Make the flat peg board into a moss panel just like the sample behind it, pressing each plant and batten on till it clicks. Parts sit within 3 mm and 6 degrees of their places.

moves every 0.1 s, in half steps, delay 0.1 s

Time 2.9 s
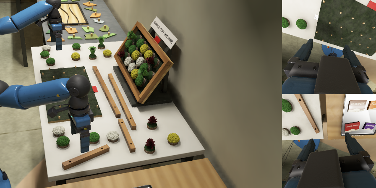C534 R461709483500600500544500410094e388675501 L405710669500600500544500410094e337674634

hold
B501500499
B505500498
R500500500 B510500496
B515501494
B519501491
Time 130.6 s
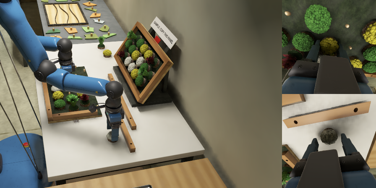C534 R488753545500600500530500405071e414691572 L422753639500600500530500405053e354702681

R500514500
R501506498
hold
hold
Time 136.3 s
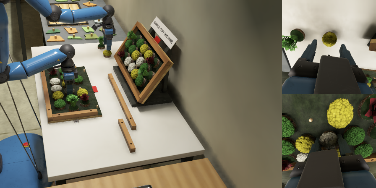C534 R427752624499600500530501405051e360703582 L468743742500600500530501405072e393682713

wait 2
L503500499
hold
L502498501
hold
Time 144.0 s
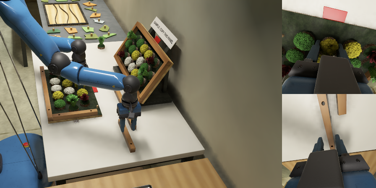C534 R504743544500600500596500529038e428680569 L440752636500600500530500405053e369697674

hold
hold
R494512515500498500500 L497500501
R492526527
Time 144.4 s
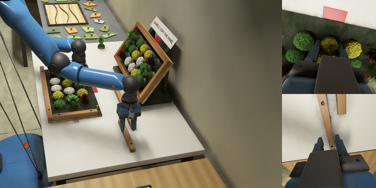C534 R504744545500600500596500530038e428681570 L440752636500600500530500405053e369697674

R494536521 L499504502
R497540507 L499508502
R498534499 L501510503
R501526498500500500491 L501510503
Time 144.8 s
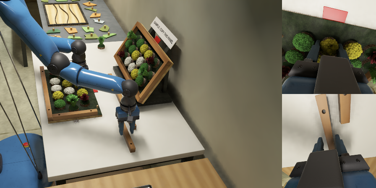C534 R503753548500600500595500530038e428681571 L440753636500600500530500405053e369697674

R501516498 L499508502
R502510501 L499508502
R502506501
hold
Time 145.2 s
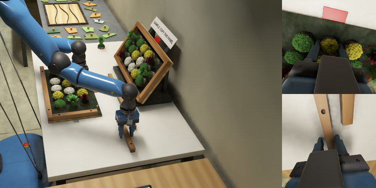C534 R503755548500600500595500530029e429680570 L440753636500600500530500405053e369697674

hold
R500500500500500500480
hold
hold
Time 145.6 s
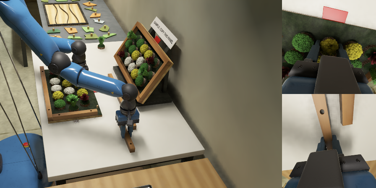C534 R503755548500600499595500530021e429680570 L440753636500600500530500405053e369697674

R502500501
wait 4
R504500501
hold
hold
hold
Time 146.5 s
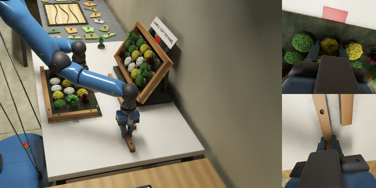C534 R503755548500600499595500530021e429680570 L440753636500600500530500405053e369697674

R502470501 L499506502500500500514
R500438504 L497504501500500500508
R490422522500506500500
R476420540499512502500
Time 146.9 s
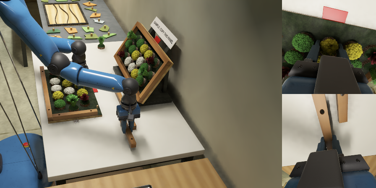C534 R503744550501600499596499528021e426683572 L440753636500600500530500405055e369697674

R464432555501516503500
R457450556502518501500 L500498500
R469474537502512501500
hold
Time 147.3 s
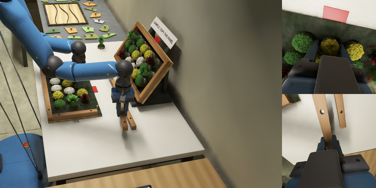C534 R495733560501600500598499518021e419689577 L440754636500600500530500405061e369697674

hold
hold
hold
hold
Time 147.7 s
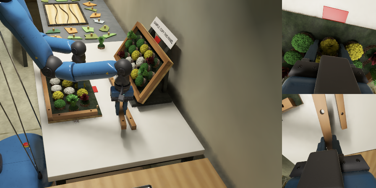C534 R495733560500600500598500517021e419689577 L440754636500600500530500405061e369697674

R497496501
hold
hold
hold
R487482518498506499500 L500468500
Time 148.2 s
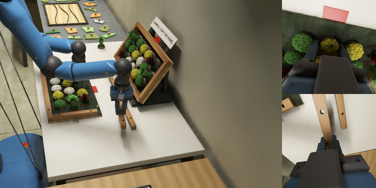C534 R495733560500600500598500517021e419689577 L440754636500600500530500405061e369697674

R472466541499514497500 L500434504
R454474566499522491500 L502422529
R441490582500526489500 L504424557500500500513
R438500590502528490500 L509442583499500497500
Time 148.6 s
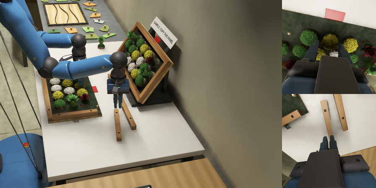C534 R488728571505600499600495505008e408695583 L440740640500600500530500405061e369697676

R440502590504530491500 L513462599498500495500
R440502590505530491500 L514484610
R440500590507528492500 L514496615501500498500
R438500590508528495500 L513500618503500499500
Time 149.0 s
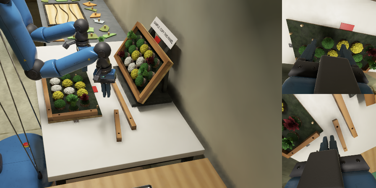C534 R474728591512599499598488483008e392701589 L443733662503600498530498405074e367699684

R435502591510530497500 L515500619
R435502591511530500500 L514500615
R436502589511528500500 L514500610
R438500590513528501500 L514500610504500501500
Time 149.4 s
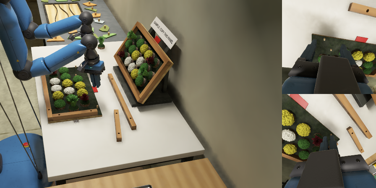C534 R461728611515599503591487461008e381703591 L446733687503600499530498404074e368699691

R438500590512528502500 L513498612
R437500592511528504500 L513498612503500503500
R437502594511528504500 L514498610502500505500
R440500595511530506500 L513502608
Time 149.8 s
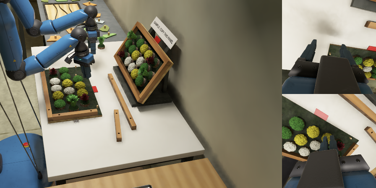C534 R447728631515599507581492441008e375704591 L449733712501600500529500404074e374696699

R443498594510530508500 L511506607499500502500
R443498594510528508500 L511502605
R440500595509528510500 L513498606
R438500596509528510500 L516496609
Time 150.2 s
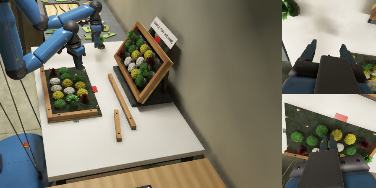C534 R434728651512599511566500425008e376704594 L452733735500600499529499404074e380692709

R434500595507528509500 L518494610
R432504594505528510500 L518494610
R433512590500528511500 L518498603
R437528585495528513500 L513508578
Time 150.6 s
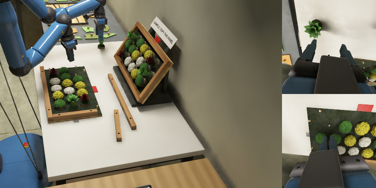C534 R420728672508599512548506413008e378702603 L456732760499600499529499404074e388682722

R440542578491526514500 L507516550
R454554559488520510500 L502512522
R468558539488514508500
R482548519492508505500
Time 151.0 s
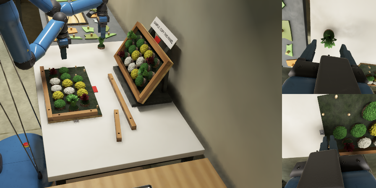C534 R409738687502600502532502405008e380700613 L457735769500600499529500404074e390679725

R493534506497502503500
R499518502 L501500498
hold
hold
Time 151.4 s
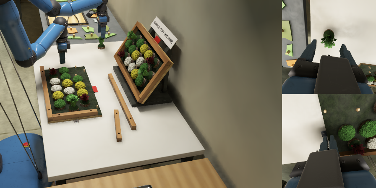C534 R408744688500600500530500405008e380700614 L457735769500600500529500404074e390679725

hold
R508472484503496499529
R519444467505490498500
R535444447508484495500
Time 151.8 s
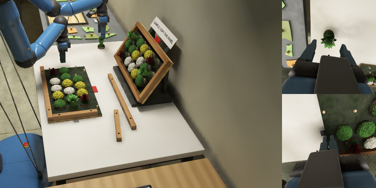C534 R410738685500600502533502406008e380700612 L457735769500600500529500404074e390679725

R550460431509476493500
R560476416505472493500
R563490408503472493500
R563498406498472493500
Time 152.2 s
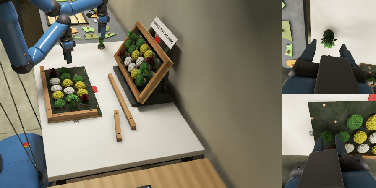C534 R422732667504600508551505414037e378703600 L457735769500600500529500404074e390679725

R563500408496472494500
R563500406496470494500
R563502402496470494500
R564500400494472493500
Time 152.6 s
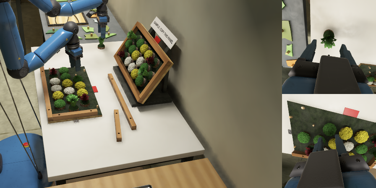C534 R435732647507600507569501427037e376704593 L457735769500600500529500404074e390679725

R564498398491472495500
R563500402491472495500
R562504406493472495500
R565502409493470497500
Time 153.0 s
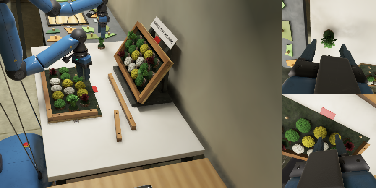C534 R449733625509600505582496444037e377704591 L457735769500600500529500404074e390679725

R567498410492470499500
R565500407492472499500
R562502406492472499500
R560498405493472502500
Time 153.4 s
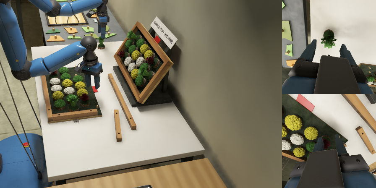C534 R463733605508600502593493463037e385703591 L457735769500600500529500404074e390679725

R560494405492472503500
R559496407494470504500
R559500407495470507500
R562502406497472507500
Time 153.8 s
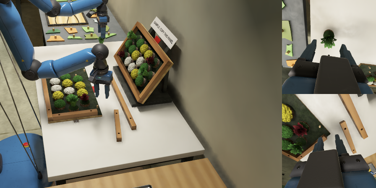C534 R475732585504600500599496485037e398700587 L457735769500600500529500404074e390679725

R563504406497472507500
R562518410498472506500
R557534417499474502500
R539544442500482500500
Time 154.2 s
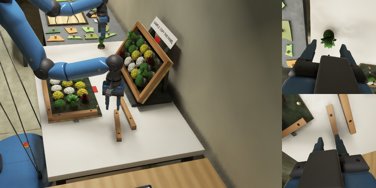C534 R489737566499600500600501505037e412693580 L457735769500600500529500404074e390679725

R522542470498490499500
R509526488
hold
hold
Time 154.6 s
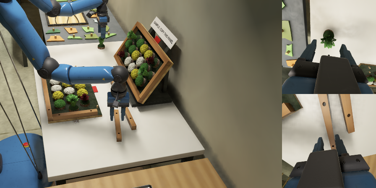C534 R492743561499600500600501510037e415692578 L457735769500600500529500404074e390679725

hold
R501514513500498500500
R503528527500496500500
R500538522500496500500
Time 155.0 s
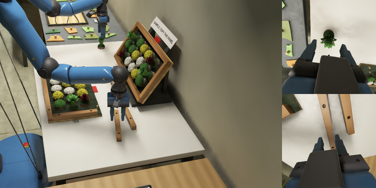C534 R492746564499600499599501511037e414692580 L457735769500600500529500404074e390679725

R500542506
R499536502
R499526502501500498492
R500518500
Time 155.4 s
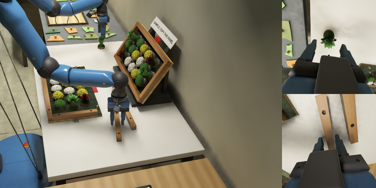C534 R492753566500600500599500512037e414692580 L457735769500600500529500404074e390679725

R500512500
hold
hold
R500500500500500500479
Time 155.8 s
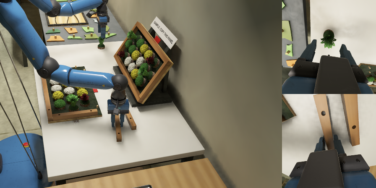C534 R492755566500600500599500512029e414692580 L457735769500600500529500404074e390679725

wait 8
R499502497
hold
hold
hold
R498472499
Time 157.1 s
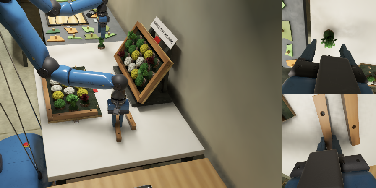C534 R492755565500600500599500512021e414692580 L457735769500600500529500404074e390679725

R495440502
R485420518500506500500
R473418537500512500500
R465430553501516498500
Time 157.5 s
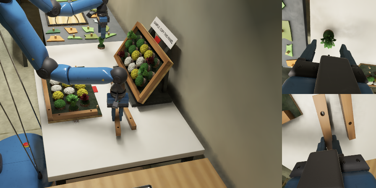C534 R490742568501600500600500509021e411694582 L457735769500600500529500404074e390679725

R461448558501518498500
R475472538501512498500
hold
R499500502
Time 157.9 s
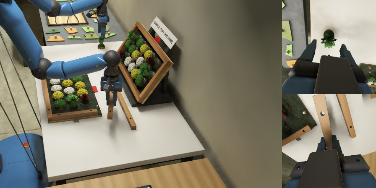C534 R483733577503600499600497499017e406696585 L457735769500600500529500404074e390679725

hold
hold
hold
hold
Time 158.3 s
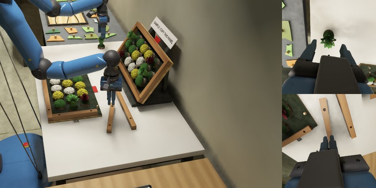C534 R484733577502600500600498499007e406696584 L457735769500600500529500404074e390679725

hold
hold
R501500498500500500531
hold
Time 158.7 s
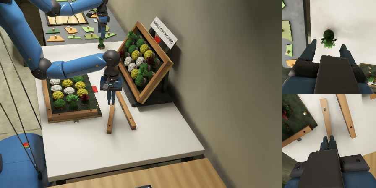C534 R484733577502600500600498499007e406696584 L457735769500600500529500404074e390679725

hold
hold
hold
hold
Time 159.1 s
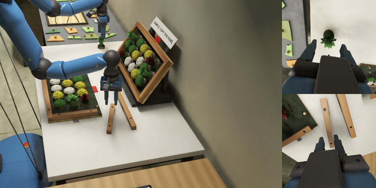C534 R484733577502600500600498499038e406696584 L457735769500600500529500404074e390679725

hold
hold
R497516501
R496546500499502504500
R496570500500502504500
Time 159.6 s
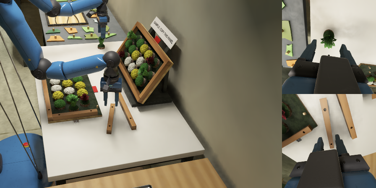C534 R483738577501600499600499498038e406697585 L457735769500600500529500404074e390679725

R499580502501500503500
R501574503
R502554501
R500534500500500500491
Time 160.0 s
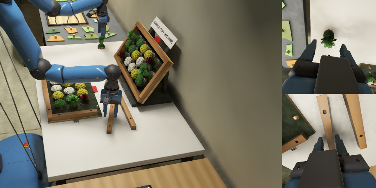C534 R483753578499600500600501498038e405697585 L457735769500600500529500404074e390679725

R500520500
R503512499
R503504499499500497500
hold
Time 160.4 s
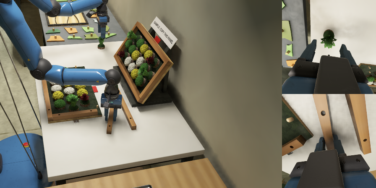C534 R484756578500600500600500498029e405697585 L457735769500600500529500404074e390679725

R497500501500500500500
R500500500500500500480
hold
R500498500
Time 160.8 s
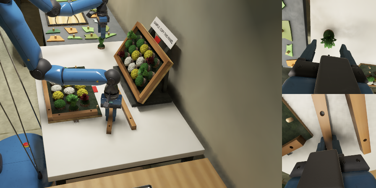C534 R484756578500600499600500498021e405697585 L457735769500600500529500404074e390679725

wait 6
R500498500
hold
hold
R497468501
R496436505500502500500
R485422522500506500500
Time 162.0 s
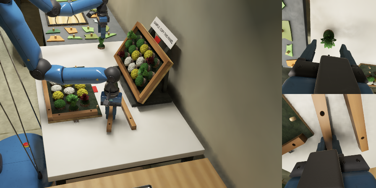C534 R483749578500600499600500498021e404697585 L457735769500600500529500404074e390679725

R474422541500512500500
R463434557502518494500
R460450560502518490500
R473474537500512494500
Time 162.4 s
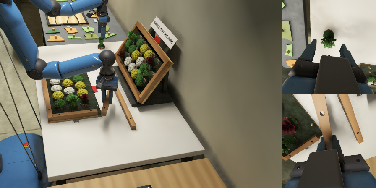C534 R476735589505600499599495486021e398700588 L457735769500600500529500404074e390679725

R491492512
hold
R501502498
hold
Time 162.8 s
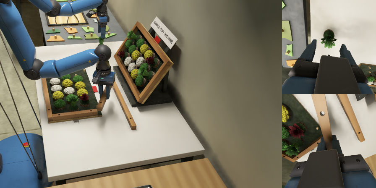C534 R475734591506600499599494484021e397700589 L457735769500600500529500404074e390679725

hold
R487480517501506492500
R473464537503514486500
R455470562504520489500
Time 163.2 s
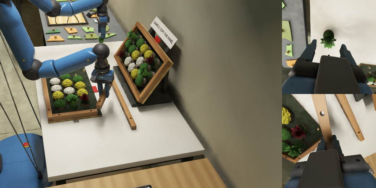C534 R473730595511599500597489479021e392701589 L457735769500600500529500404074e390679725

R445484582507526494500
R440492590508528497500
R439496592509528499500
R439498592509530499500
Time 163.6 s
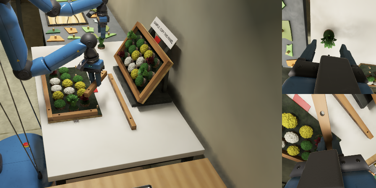C534 R460728614515599502590487459021e382703591 L457735769500600500529500404074e390679725

R439498592510530502500
R436502589512528502500
R432506588511528504500
R432506588511528506500
